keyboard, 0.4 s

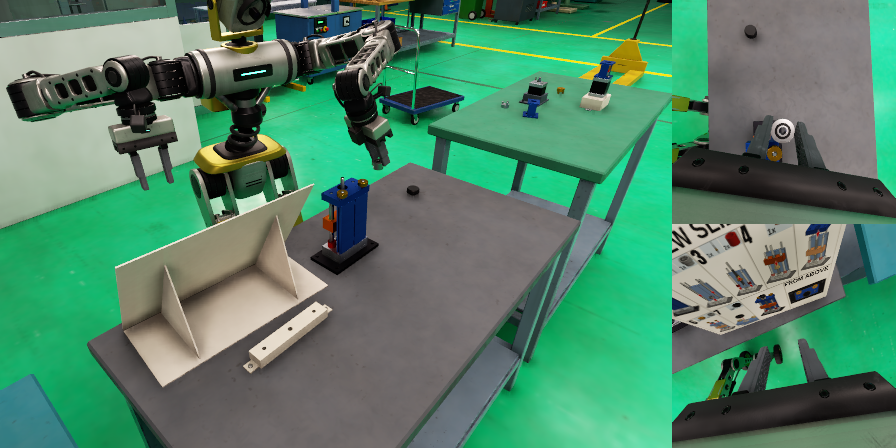R -367 410 792, 8 99 -11, -81 0 -59, 40. L 107 442 973, 35 91 23, 56 0 -83, 31. Base. Camera 703, 0 55 84, 100 0 0

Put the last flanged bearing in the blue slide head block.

L> a33 r15 s15 e33 x10
